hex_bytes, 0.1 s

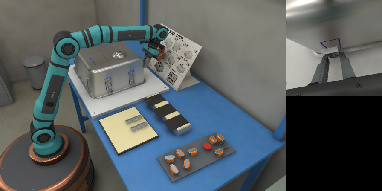R 4 712 1203, -43 87 -25, -50 1 86, 25. Base. Camera 794, 0 63 78, 100 0 0

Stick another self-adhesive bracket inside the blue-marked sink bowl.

80080181C7FF8127F8FCE800800800
